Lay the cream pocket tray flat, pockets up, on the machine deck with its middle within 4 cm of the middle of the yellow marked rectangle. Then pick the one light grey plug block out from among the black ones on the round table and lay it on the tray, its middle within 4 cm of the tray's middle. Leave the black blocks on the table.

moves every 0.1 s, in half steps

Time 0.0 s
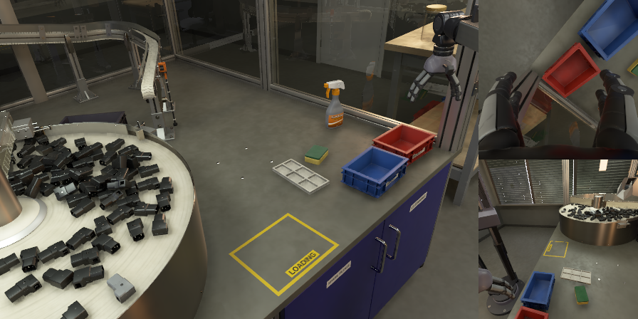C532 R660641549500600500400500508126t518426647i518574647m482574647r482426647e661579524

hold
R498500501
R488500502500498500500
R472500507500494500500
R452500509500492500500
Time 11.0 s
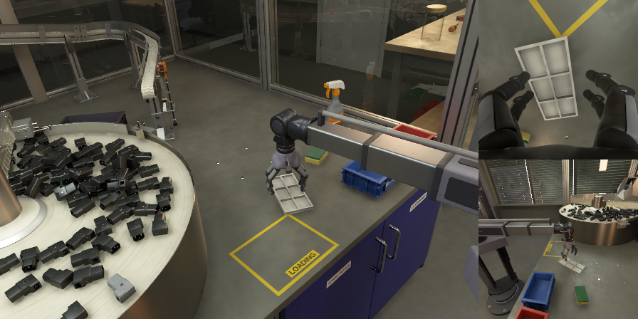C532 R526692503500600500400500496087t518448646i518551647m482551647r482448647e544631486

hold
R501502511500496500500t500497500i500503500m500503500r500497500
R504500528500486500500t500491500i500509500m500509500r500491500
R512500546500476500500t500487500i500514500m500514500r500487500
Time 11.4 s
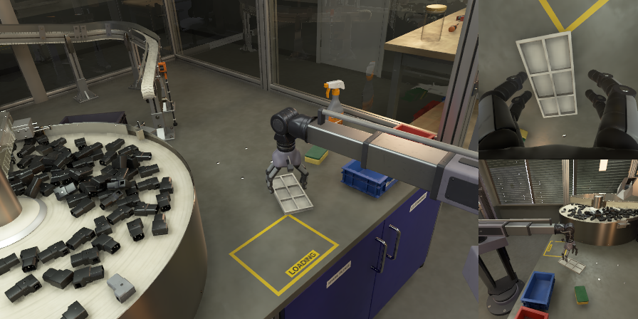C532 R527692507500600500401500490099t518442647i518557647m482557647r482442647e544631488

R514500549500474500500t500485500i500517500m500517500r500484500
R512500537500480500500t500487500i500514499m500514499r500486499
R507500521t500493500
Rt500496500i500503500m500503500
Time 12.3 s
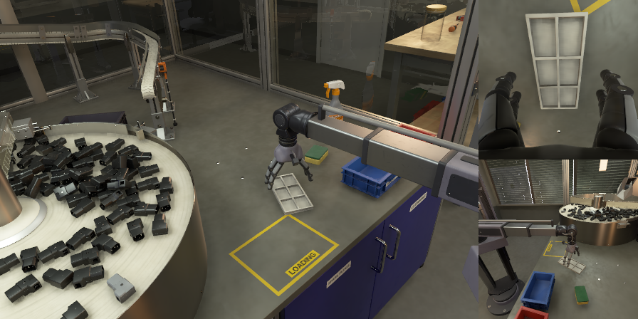C532 R529692513500600500402500478126t518426647i518574647m482574647r482426646e546631495

R500522500e500522500
R500538500e500538500
R500550500e500544500
R500552500e500546500
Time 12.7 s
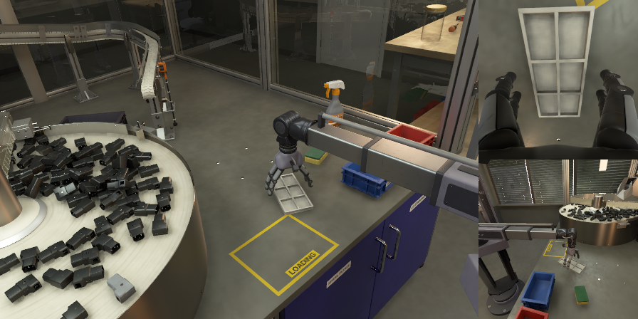C532 R529700513500600500402500478126t518426647i518574647m482574647r482426646e546637495

R500546500e500546500
R500530500e500530500
hold
hold
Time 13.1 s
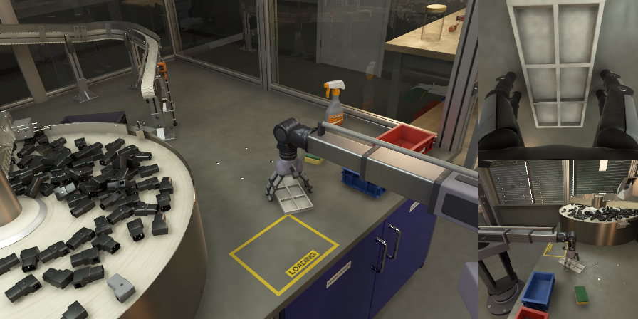C532 R529705513500600500402500478126t518426647i518574647m482574647r482426646e546644495

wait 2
Rt500502500i500497500m500497500r500503500
Rt500508500i500492500m500492500r500509500
Rt500512500i500489500m500488500r500513500
Rt500511500i500489500m500489500r500512500
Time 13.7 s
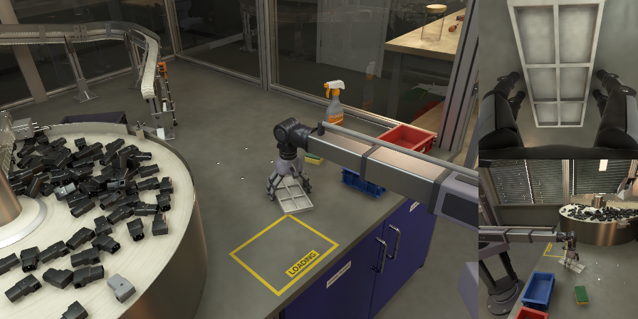C532 R529705513500600500402500478116t518434647i518566647m482566647r482435647e546644495

Rt500508500i500489500m500489500r500512500
Rt500505500i500489500m500490500r500505500
Rt500505500i500496500m500496500r500500501
Rt500501500i500499500m500499500r500502500
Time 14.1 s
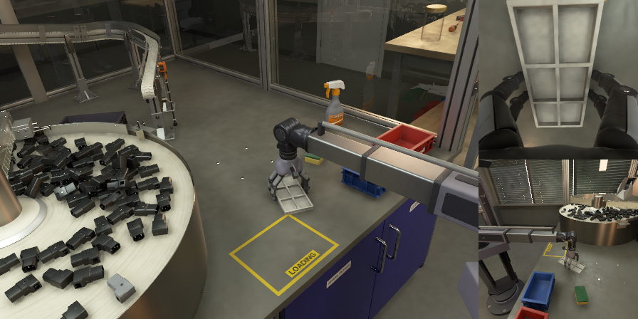C532 R529705513500600500402500478099t518442647i518557647m482557647r482441646e546644495

Rt500500501i500492501m500492501r500513501
Rt500506502i500483501m500483501r500521501
Rt500511501i500477500m500476500r500525500
Rt500511501i500477500r500525500
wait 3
R500492500e500492500
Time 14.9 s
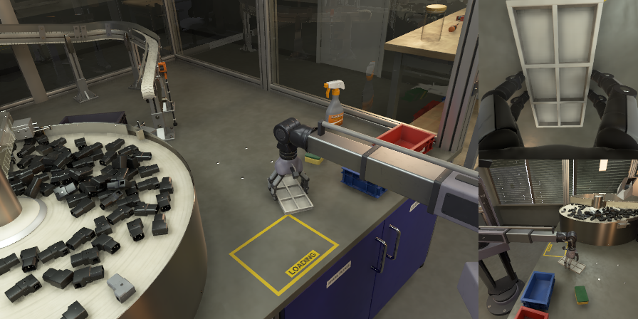C532 R529705513500600500402500479097t518443648i518556647m482556647r482443647e546644495

R500476500e500476500
R500458500e500462500
R500448500e500454500
R500448500e500452500
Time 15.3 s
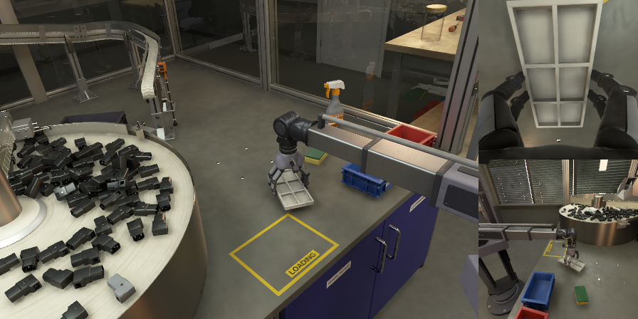C532 R529698513500600500402500479097t518443648i518555647m482556647r482443647e546637495

R500456500e500458500
R500474500e500474500
hold
hold
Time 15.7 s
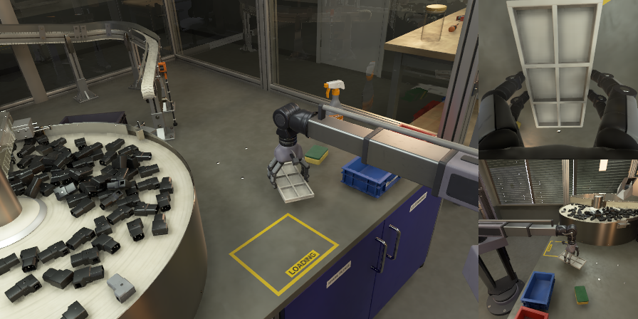C532 R529692513500600500402500478097t518443648i518555647m482556647r482443647e546631495

hold
hold
hold
R497500495
R494500485500506500500
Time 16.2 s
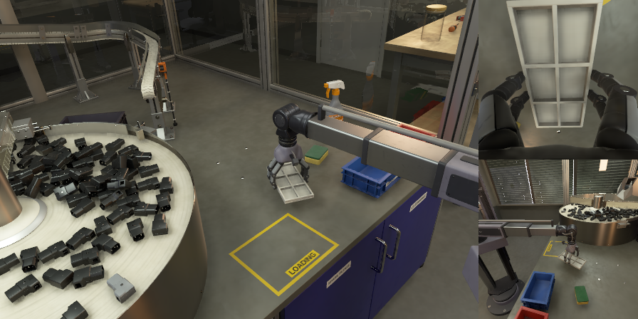C532 R529692513500600500402500479097t518443648i518555647m482556647r482443647e546631495

R489500469500514500500
R485500453500522500500
R479500438500528500500
R477500426500536500500
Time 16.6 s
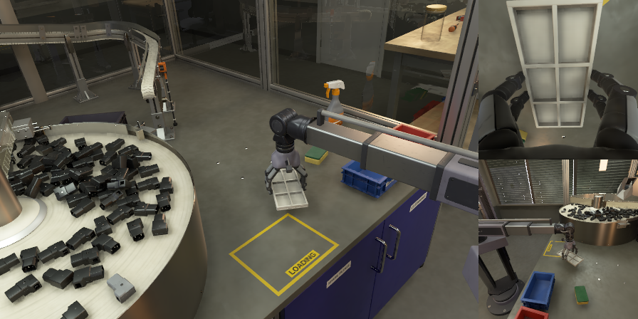C532 R525692502500600500400500496097t518443648i518555647m482556647r482443647e544631487

R474500414500540500500
R476500408500542500500
R475500399498546501500
R480500399498548501500
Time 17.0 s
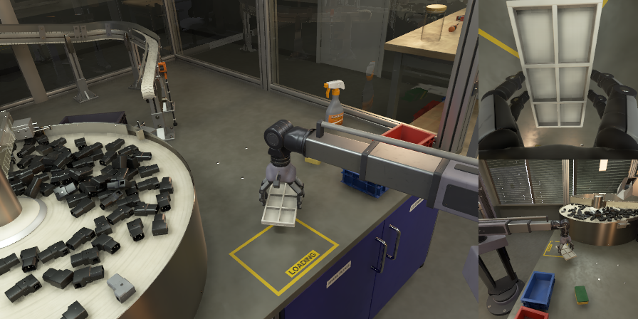C532 R520692483500600500404500528097t518443648i518555647m482556647r482443647e540631469

R481500398500550500500
R486500398500550500500
R489500407498544501500
R494500416498540501500
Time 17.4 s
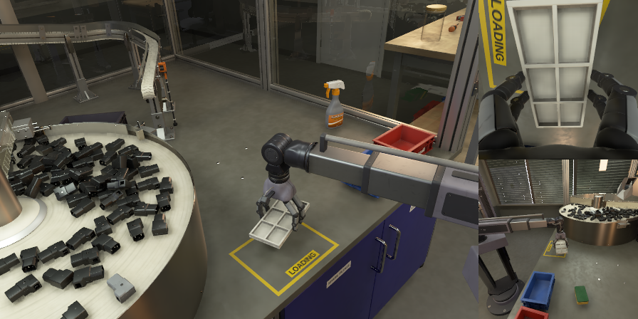C532 R517692462500600500419500558097t518443648i518555647m482556647r482443647e538631451

R495500422500538500500
R499500436500532500500
R498500448498526501500
R500500463498518501500
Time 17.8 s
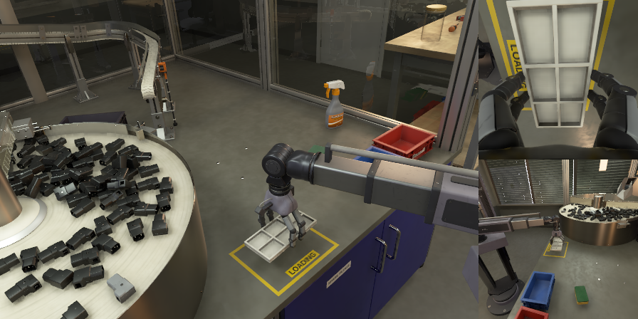C532 R517692449500600500434500575097t518443648i518555647m482556647r482443647e538631438

R500500479500510500500
R500500491500504500500
hold
hold
hold
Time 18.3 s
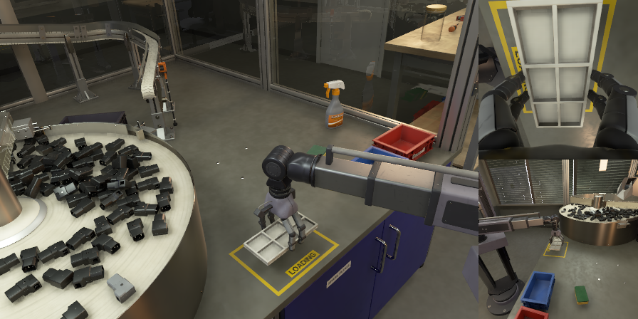C532 R517692447500600500436500577097t518443648i518555647m482556647r482443647e538631435

R501504502
R500516500e500516500
R500532500e500532500
R500548500e500542500
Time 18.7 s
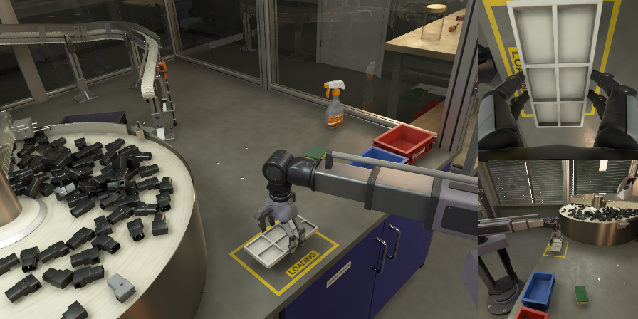C532 R517697448500600500436500577097t518443648i518555647m482556647r482443647e538634436

R500552500e500546500
R500548500e500546500
R500536500e500538500
Re500518500
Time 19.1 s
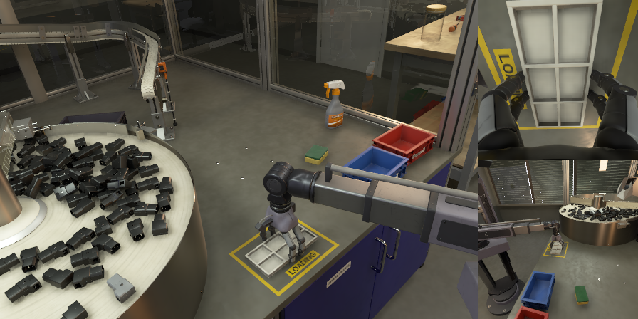C532 R517705448500600500436500577097t518442648i518555646m482556646r482443646e539643436

R500502500
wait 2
Rt500509501i500480501m500479501r500524500
Rt500505501i500490501m500490501r500511501
Rt500499500i500501500m500501500r500500501
Rr500499500
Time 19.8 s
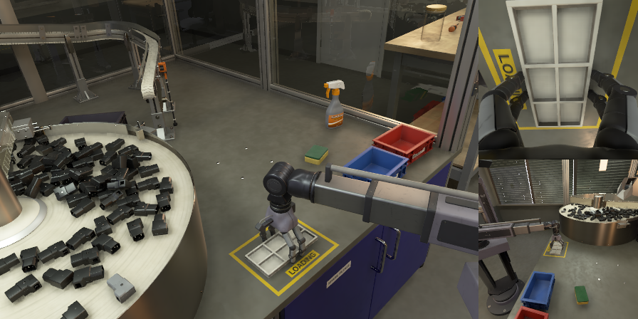C532 R517705448500600500436500577100t518441648i518557647m482557647r482441647e538644436

Rt500499500i500501500m500502500r500499500
Rt500498500i500502500m500502500r500499500
Rt500497500i500503500m500503500r500497500
R500502500t500493499i500509500m500508500r500493500
Rt500495499r500494500
Ri500505500
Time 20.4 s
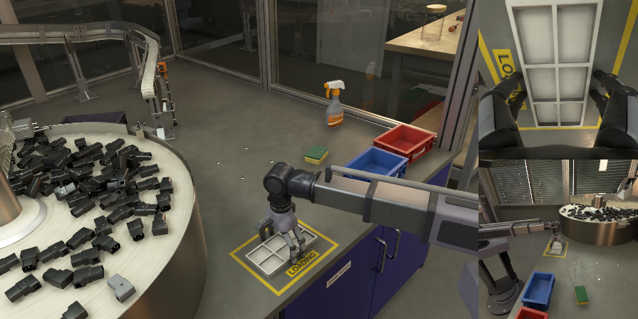C532 R517705448500600500436500577115t518434647i518565647m482565647r482435647e538644436

hold
hold
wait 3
R500494500
R500486500e500486500
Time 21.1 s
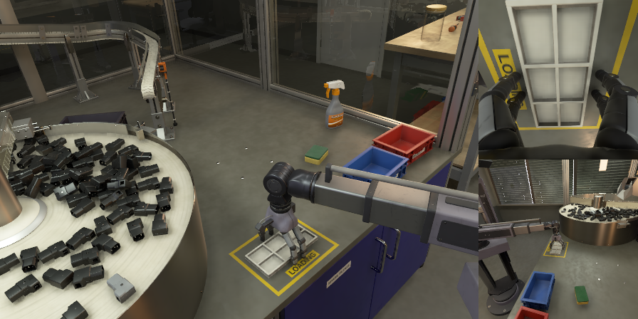C532 R517705448500600500436500577117t518434647i518566647m482566647r482434647e538644436

R500478500e500478500
R500470500e500470500
R500460500e500462500
R500452500e502456499
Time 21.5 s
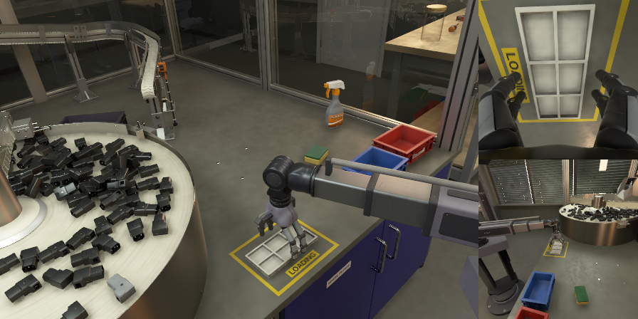C532 R517699448500600500436500577117t518434647i518566647m482566647r482434647e538638436

R500444500e500454500
R500442500e502454499
R500440500e502454499
R500440500e502454499
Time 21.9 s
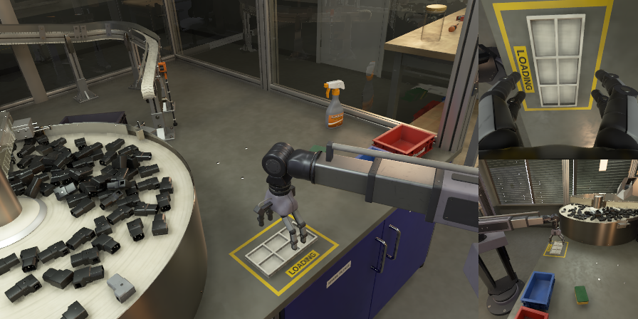C532 R517689448500600500436500577117t518434647i518566647m482566647r482434647e538627436

R500442500e500454500
R500440500e502454499
R500440500e502454499
R500440500e500454500
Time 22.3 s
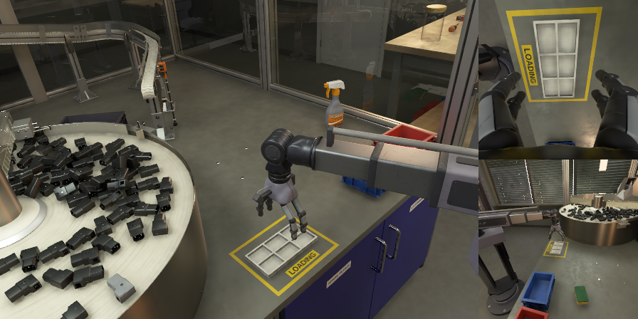C532 R517679448500600500436500577117t518434647i518566647m482566647r482434647e538617436

R500440500e502454499
R500440500e502456499
R500440500e500454500
R500440500e500454500
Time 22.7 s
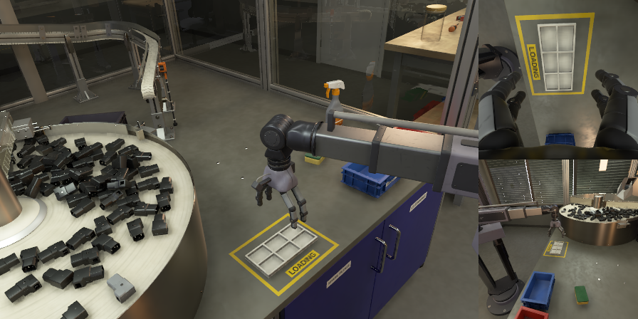C532 R517669448500600500436500577117t518434647i518566647m482566647r482434647e538607436

R500440500e500454500
R500442500e500454500
R500442500e500454500
R500442500e500456500
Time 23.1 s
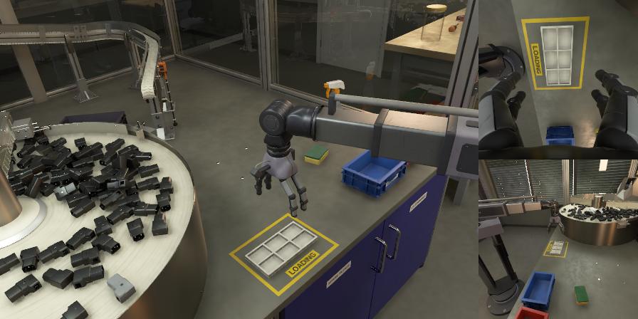C532 R517659448500600500436500577117t518434647i518566647m482566647r482434647e538597436

R500440500e500454500
R500440500e500456500
R500442500e500454500
R500442500e500454500
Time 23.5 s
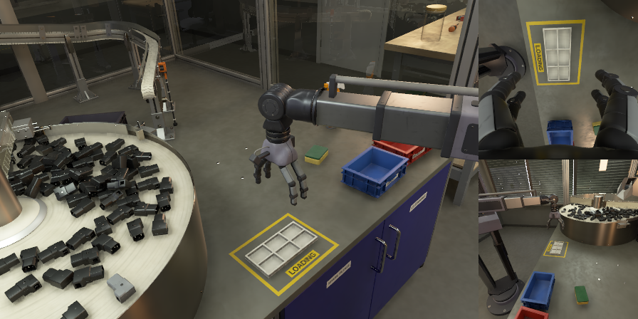C532 R517649448500600500436500577117t518434647i518566647m482566647r482434647e538587436

R500442500e500456500
R500442500e500454500
R500446500e500454500
R500454500e500454500
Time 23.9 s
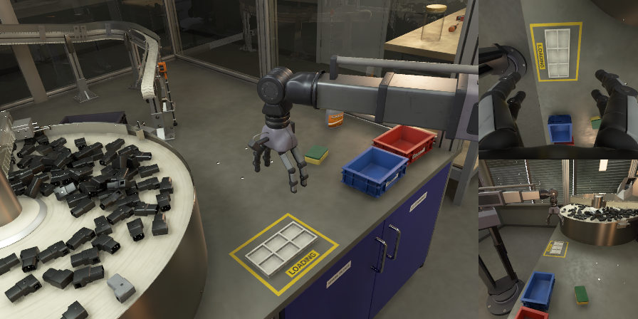C532 R517639448500600500436500577117t518434647i518566647m482566647r482434647e538578436

R500464500e500464500
R500478500e500478500
R500492500
hold
